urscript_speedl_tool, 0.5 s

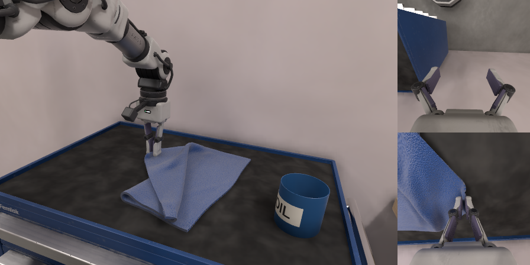R -102 302 648, 0 100 0, -92 0 39, 6. L -611 123 661, 0 100 0, -94 0 34, 96. Camera 321, 2 36 93, 100 -5 0

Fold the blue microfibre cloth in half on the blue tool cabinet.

speedl(in_tool([-0.004, -0.017, -0.051, 0.01, -0.01, -0.05]), a=5) # right
rq_move(235) # right
speedl(in_tool([0.000, 0.000, 0.000, 0.00, 0.00, 0.00]), a=5) # left
rq_move(0) # left
